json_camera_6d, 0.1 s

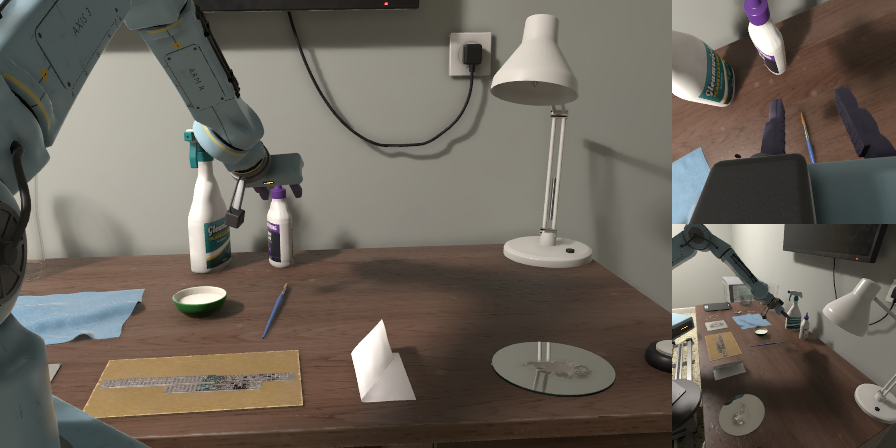R -116 -53 1153, 20 44 88, 98 -6 -19, 47. Camera 399, -2 -97 -24
{"arm": {"position": [-0.116, -0.053, 1.153], "rotation": [0.033, -0.897, 0.441, 0.979, -0.060, -0.194], "gripper": 0.047}}

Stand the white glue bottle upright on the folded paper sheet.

{"arm": {"position": [-0.132, -0.066, 1.200], "rotation": [0.058, -0.939, 0.338, 0.982, -0.007, -0.188], "gripper": 0.047}}
